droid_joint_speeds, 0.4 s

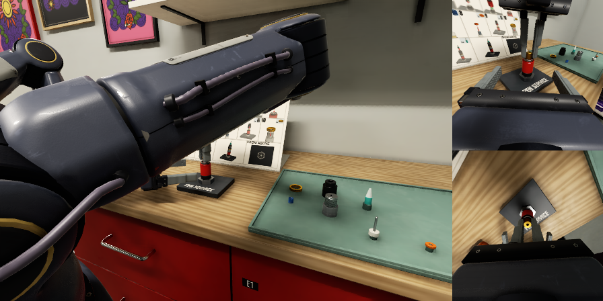R joints 20 65 67 80 -73 90 -90, 541 -98 94, 0 0 -100, -61 -79 0, 15. L joints 3 66 15 120 149 68 -31, 502 -61 64, 73 -68 -9, -68 -73 0, 110. Torso joints 531. Base. Camera 16 -403 288, 87 40 -29, 41 -91 -3

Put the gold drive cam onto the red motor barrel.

[0.01, 0.01, -0.01, 0.01, -0.01, -0.02, 0.00, 0.89, 0.00, 0.00, 0.00, 0.00, 0.00, 0.00, 0.00, 0.00, 0.000, 0.000, 0.000, 0.000]
